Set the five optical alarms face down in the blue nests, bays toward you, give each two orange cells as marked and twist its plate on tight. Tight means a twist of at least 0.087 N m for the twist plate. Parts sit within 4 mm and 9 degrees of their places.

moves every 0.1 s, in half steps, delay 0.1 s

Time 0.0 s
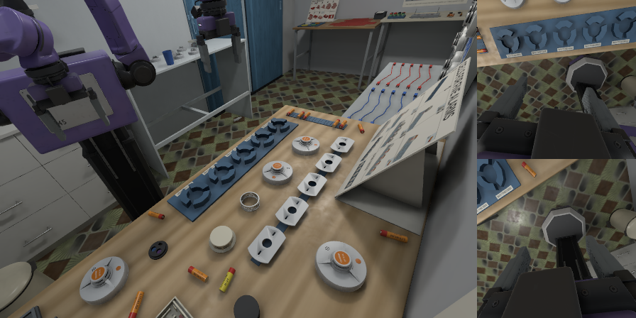C538 R394555371499600501416500445094e317504336 L482540421501600502415502447094e402473439

hold
B500500503
B500500510
B500500520
L500500503 B500500531
B500500541
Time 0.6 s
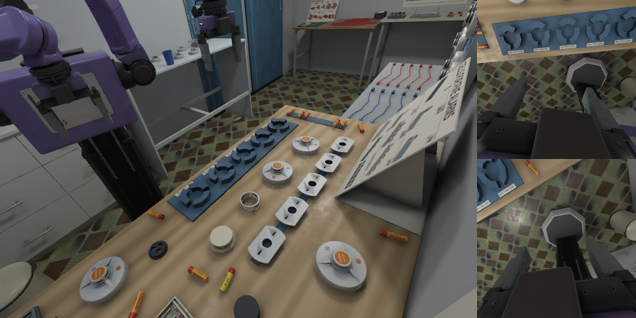C538 R397555373500600501418500442094e320504336 L482540426501600502417502444094e402473441

B500500550
R500500503 L500500503 B500500558
R500500503 L500500503 B500500566
B500500573
B500500578
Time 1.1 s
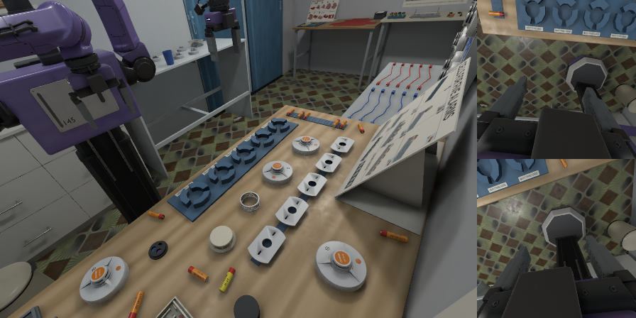C538 R409555386499600501431500428094e339504334 L483540455500600502430502429094e402472452

L500500503 B500500582
B500500585
B500500587
B500500588
B500500587
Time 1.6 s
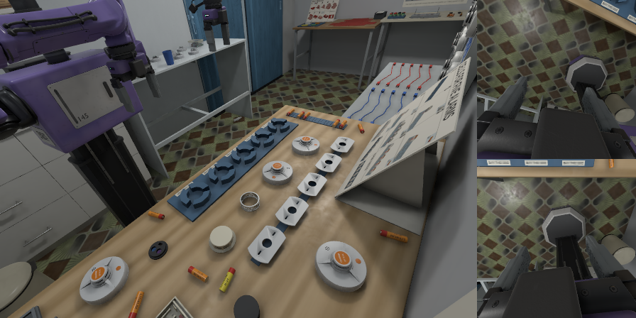C538 R423555408499600500455500411094e370504339 L473540496500600502454501411094e396472470

B500500584
B500500580
B500500576
B500500570
B500500563
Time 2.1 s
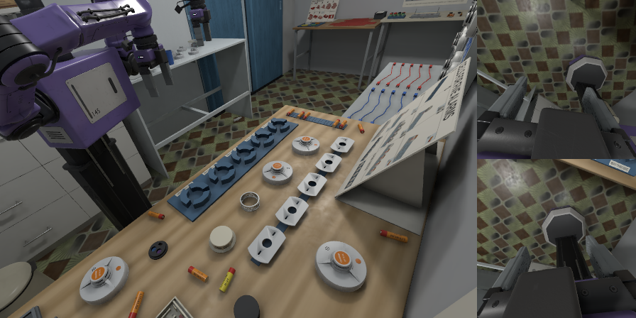C538 R429555433499600500482500402094e398504352 L452540532499600501481501402094e386472485

B500500555
B500500546
L500500497 B500500536
B500500526
L501500496 B500500516
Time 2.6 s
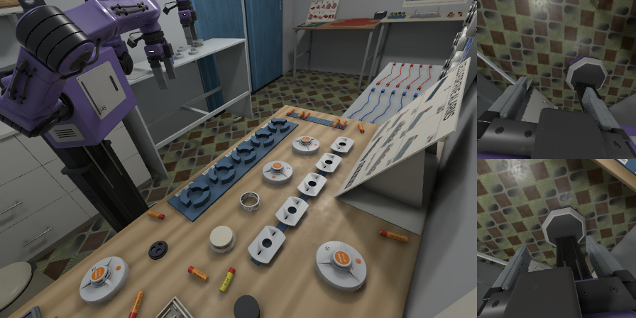C538 R429555449499600500500500400094e415504366 L435540550499600501498501400094e376472494

R501500496 L504498495 B501500507
L502498497 B508500501
B519500499
B532500499
B543500499
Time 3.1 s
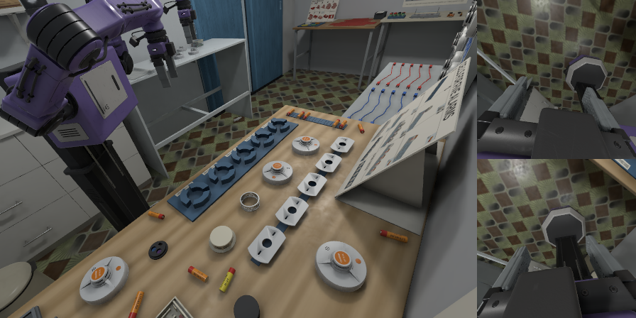C538 R432555450500600500501500400094e419504366 L437539551500600502499502400094e379472494

B553500499
B560500499
B566500499
B569500500
B571500500
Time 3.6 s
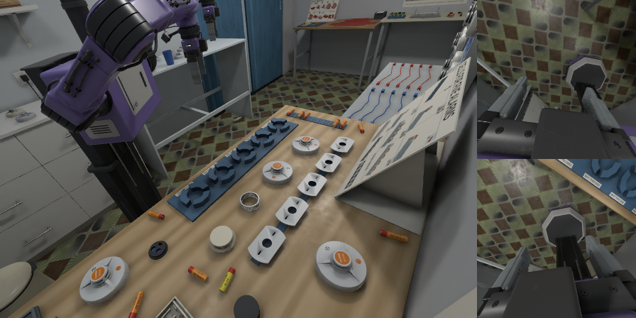C538 R466555449499600500501500400094e453504366 L471539550499600502499501400094e413472493

B569500500
B565500499
B558500499
B550500499
B540500500
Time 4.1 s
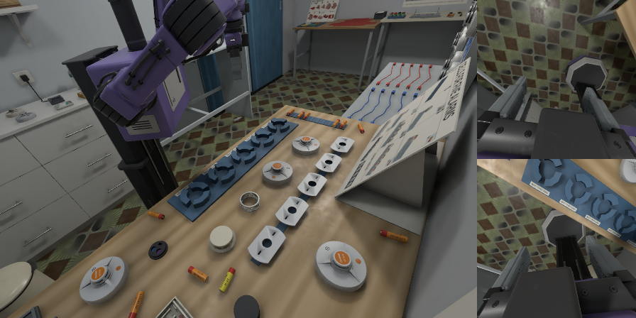C538 R496556449499600500500500400094e479504365 L501540549499600501499501400094e439472493

B528500500
B515500500
B505500497
R492496501 B500500489
B499500477
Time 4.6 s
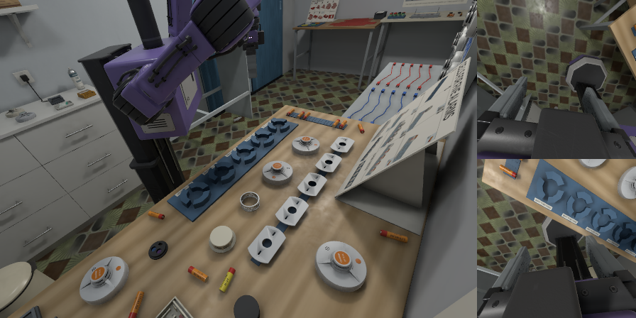C538 R505556448499600500500500400094e492504365 L511540549499600501498501400094e452473493

L502500497 B500500464
R505502496 B500500452
R504502495 B500500441
L501500496 B500500432
R495498496 B500500425
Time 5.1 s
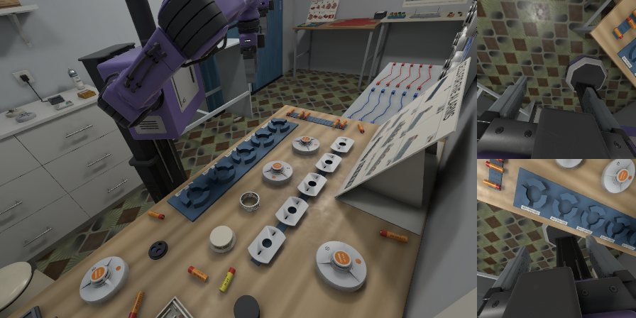C538 R506556434499600500485500401094e481504355 L527540533499600502483501401094e459473487

B500500420
B500500417
L501500498 B500500417
B500500418
B500500421
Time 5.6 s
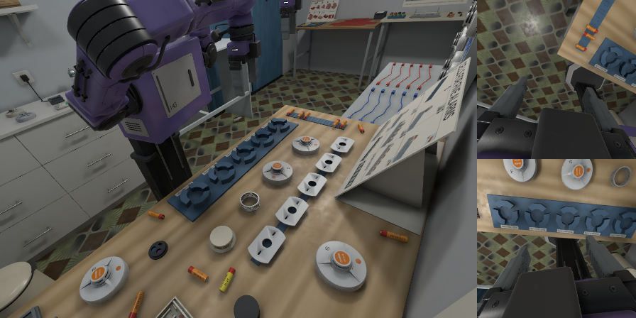C538 R500555409499600500458500409094e455504340 L548540498500600502456501410094e470473473

B500500426
B500500433
B500500443
L500500503 B500500453
R500500503 B500500465
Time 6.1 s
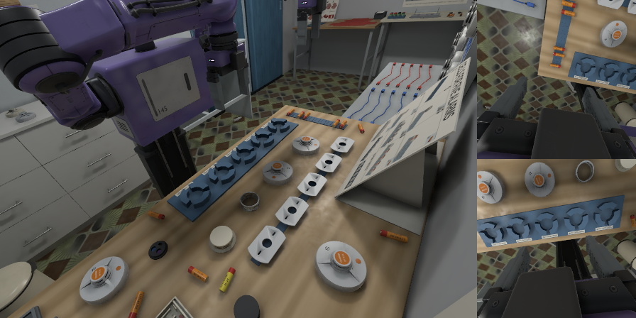C538 R490555390499600501437500422094e428504334 L557540465500600502436502423094e476473459

B500500477
L499500504
R503500502 L501500506
hold
L500500503
